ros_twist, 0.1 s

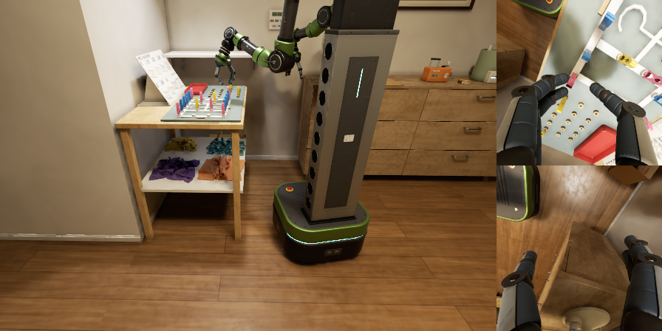R 618 0 867, 2 -6 -100, 94 35 0, 126, tips 0 -75 146, 12 74 147, -12 74 147. L 367 491 888, 2 -10 -99, -23 97 -10, 31, tips 0 25 145, 12 -24 146, -12 -24 147. Base. Camera -1177 629 1188, 87 -15 -48, -17 -99 0

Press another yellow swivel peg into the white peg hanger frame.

right_twist: {linear: {x: 0.000, y: 0.000, z: 0.000}, angular: {x: 0.00, y: 0.00, z: 0.00}}
right_gripper: {position: 0.126}
right_thumb: {thumb_x: 0.000, thumb_y: 0.000, thumb_z: 0.000}
right_index: {index_x: 0.000, index_y: 0.000, index_z: 0.000}
right_middle: {middle_x: 0.000, middle_y: 0.000, middle_z: 0.000}
left_twist: {linear: {x: 0.223, y: -0.035, z: -0.010}, angular: {x: 0.00, y: 0.00, z: 0.00}}
left_gripper: {position: 0.031}
left_thumb: {thumb_x: 0.000, thumb_y: 0.000, thumb_z: 0.000}
left_index: {index_x: 0.000, index_y: 0.000, index_z: 0.000}
left_middle: {middle_x: 0.000, middle_y: 0.000, middle_z: 0.000}
cmd_vel: {linear: {x: 0.000, y: 0.000}, angular: {z: 0.00}}
